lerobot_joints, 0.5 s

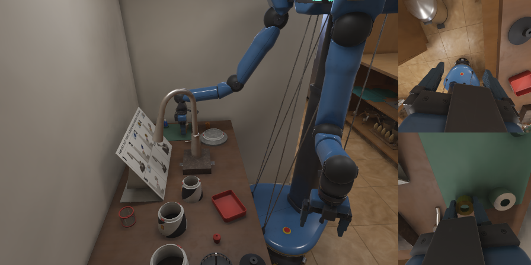R joints 19 24 59 0 -83 -3, 543 -379 36, 0 0 -100, -28 -96 0, 39. L joints 50 8 102 0 -110 1, 331 520 146, 0 0 -100, 78 -62 0, 94. Torso joints 727. Base. Camera 804 867 780, -24 -82 -51, -95 30 -4
{"right_j1.pos": 19.4, "right_j2.pos": 24.0, "right_j3.pos": 59.2, "right_j4.pos": -0.1, "right_j5.pos": -83.4, "right_j6.pos": -3.3, "right_grip.pos": 41, "left_j1.pos": 50.4, "left_j2.pos": 7.5, "left_j3.pos": 102.4, "left_j4.pos": -0.1, "left_j5.pos": -110.1, "left_j6.pos": 1.1, "left_grip.pos": 100, "t1.pos": 726.8, "forward.pos": 0.0, "left.pos": 0.0, "turn_left.pos": 0.0}

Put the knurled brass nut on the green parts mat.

{"right_j1.pos": 19.4, "right_j2.pos": 25.0, "right_j3.pos": 54.4, "right_j4.pos": 0.0, "right_j5.pos": -79.4, "right_j6.pos": -3.3, "right_grip.pos": 0, "left_j1.pos": 50.4, "left_j2.pos": 7.5, "left_j3.pos": 102.4, "left_j4.pos": -0.1, "left_j5.pos": -110.1, "left_j6.pos": 1.1, "left_grip.pos": 100, "t1.pos": 726.9, "forward.pos": 0.1, "left.pos": 0.1, "turn_left.pos": 0.0}
